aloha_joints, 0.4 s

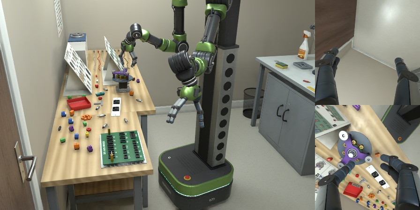R joints 0 -11 130 149 92 44, 410 -280 1004, -1 -1 -100, -60 80 0, 60, tips 0 -39 146, 12 38 147, -12 38 147. L joints 41 37 76 -30 -114 -46, 532 686 1068, 33 34 -88, -94 6 -33, 126, tips 0 75 145, 12 -74 147, -12 -74 147. Torso joints 728. Base. Camera 1104 1593 1654, -40 -81 -43, -90 44 1
[0.715, 0.639, 1.329, -0.523, -1.984, -0.801, 1.00, 0.000, 0.075, 0.145, 0.012, -0.074, 0.147, -0.012, -0.074, 0.147, 0.008, -0.184, 2.262, 2.599, 1.605, 0.767, 0.47, 0.000, -0.039, 0.146, 0.012, 0.038, 0.147, -0.012, 0.038, 0.147, 0.728, 0.000, 0.000, 0.000]

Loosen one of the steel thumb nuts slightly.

[0.715, 0.639, 1.330, -0.523, -1.984, -0.801, 1.00, 0.000, 0.075, 0.145, 0.012, -0.074, 0.147, -0.012, -0.074, 0.147, -0.016, -0.184, 2.213, 2.612, 1.548, 0.775, 0.35, 0.000, -0.031, 0.146, 0.012, 0.031, 0.147, -0.012, 0.031, 0.147, 0.728, 0.000, 0.000, 0.000]
